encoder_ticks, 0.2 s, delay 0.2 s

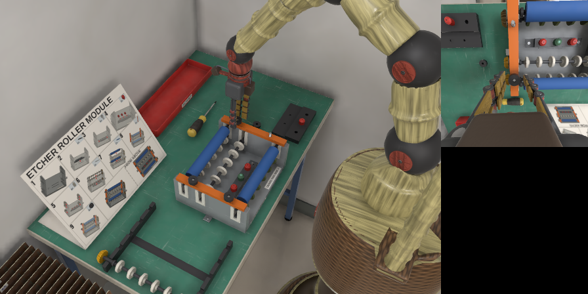R joints 15 17 36 93 0 33 164, 552 -137 135, 0 0 -100, -2 100 0, 44. Torso joints 361. Base. Camera 95 818 1232, 31 -57 -76, -88 -48 0
2219,2247,2462,3103,2052,2427,3910,44,361,0,0,2048

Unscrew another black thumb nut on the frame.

2219,2247,2462,3104,2052,2427,3910,18,361,0,0,2048
